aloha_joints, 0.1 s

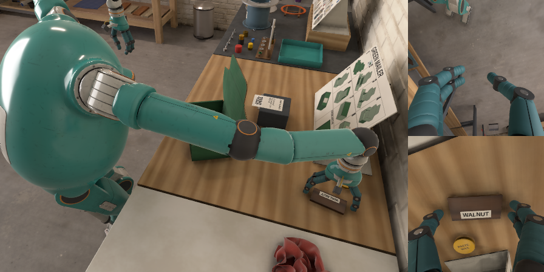R joints 69 72 -45 35 84 -85 -139, 514 -638 23, 0 0 -100, -43 90 0, 120, tips 0 -70 145, 12 68 147, -12 68 147. L joints 59 118 -40 142 107 -72 -23, 293 341 144, 0 0 -100, -33 94 0, 40, tips 0 29 146, 12 -28 147, -12 -28 146. Torso joints 434. Base. Camera -82 -819 742, 41 59 -70, 82 -57 1
[1.031, 2.054, -0.701, 2.476, 1.859, -1.260, -0.397, 0.32, 0.000, 0.029, 0.146, 0.012, -0.028, 0.147, -0.012, -0.028, 0.146, 1.196, 1.259, -0.783, 0.616, 1.469, -1.478, -2.417, 0.95, 0.000, -0.070, 0.145, 0.012, 0.068, 0.147, -0.012, 0.068, 0.147, 0.434, 0.000, 0.000, 0.000]

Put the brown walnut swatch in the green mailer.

[1.031, 2.055, -0.701, 2.477, 1.859, -1.259, -0.397, 0.32, 0.000, 0.029, 0.146, 0.012, -0.028, 0.147, -0.012, -0.028, 0.146, 1.188, 1.250, -0.781, 0.604, 1.467, -1.465, -2.424, 0.93, 0.000, -0.069, 0.145, 0.012, 0.067, 0.147, -0.012, 0.069, 0.147, 0.434, 0.000, 0.000, 0.001]
